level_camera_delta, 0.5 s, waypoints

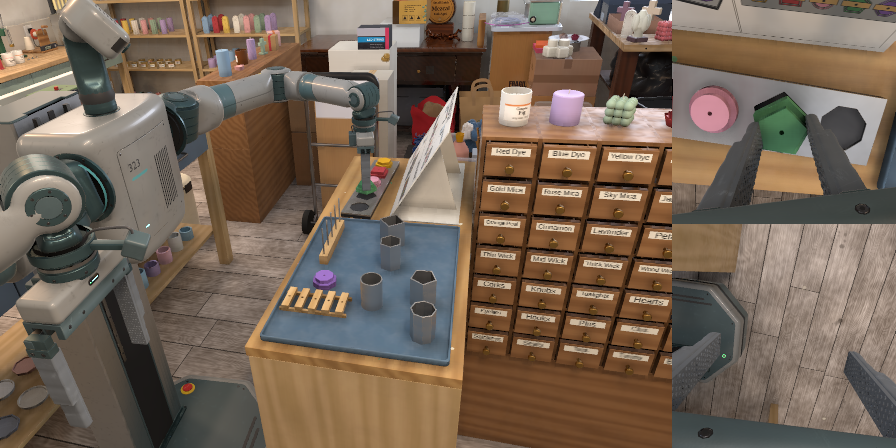R -318 477 467, 0 100 0, -18 0 -98, 128. L 53 653 1364, 0 100 0, -1 0 -100, 45. Camera 715, -3 50 86, 100 6 0

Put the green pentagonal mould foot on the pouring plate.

R500500500500500500500 L500506504500500500490
